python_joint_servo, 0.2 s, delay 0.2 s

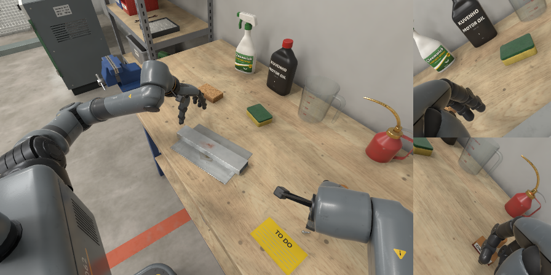R joints 64 77 -51 101 -100 63 -158, 589 -181 1001, 1 -1 -100, 95 31 0, 21, tips 17 18 108, 26 68 109, 6 44 75, -13 40 67. L joints 20 66 -7 133 47 -97 60, 522 306 1002, 1 -1 -100, -95 -30 0, 90, tips 16 7 123, 28 -100 125, 6 -100 125, -17 -100 121. Torso joints 587. Camera 254 -263 1535, 34 60 -73, 85 -53 -4
right.servo_j([1.123, 1.339, -0.886, 1.758, -1.740, 1.107, -2.749])
right.gripper.move(0.021)
right.move_thumb(0.017, 0.018, 0.108)
right.move_index(0.026, 0.068, 0.109)
right.move_middle(0.006, 0.044, 0.075)
right.move_ring(-0.013, 0.040, 0.067)
left.servo_j([0.344, 1.148, -0.129, 2.314, 0.817, -1.699, 1.053])
left.gripper.move(0.090)
left.move_thumb(0.016, 0.007, 0.123)
left.move_index(0.028, -0.100, 0.125)
left.move_middle(0.006, -0.100, 0.125)
left.move_ring(-0.017, -0.100, 0.121)
torso.move(0.587)

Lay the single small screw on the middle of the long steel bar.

right.servo_j([0.994, 1.356, -0.903, 1.742, -1.693, 0.957, -2.943])
right.gripper.move(0.011)
right.move_thumb(0.018, 0.028, 0.106)
right.move_index(0.026, 0.058, 0.106)
right.move_middle(0.006, 0.044, 0.072)
right.move_ring(-0.013, 0.040, 0.065)
left.servo_j([0.154, 1.195, 0.147, 2.206, 0.915, -1.607, 0.832])
left.move_index(0.029, -0.099, 0.125)
left.move_middle(0.006, -0.101, 0.125)
